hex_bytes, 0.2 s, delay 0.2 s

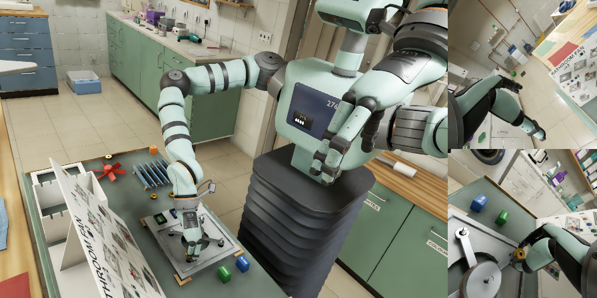R 1 607 504, -1 100 1, 28 1 -96, 13, tips 14 22 104, 13 58 105, 6 37 55. L 152 144 262, 0 100 0, 76 0 65, 81, tips 13 10 103, 18 -89 104, 3 -90 105. Base. Camera 1512, 7 51 86, 99 -14 0

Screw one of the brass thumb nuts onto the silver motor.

8077F87FA7F580431BD157FA7F080680080080080080080080B8037FD800800800000800800800800800800800800800800800800
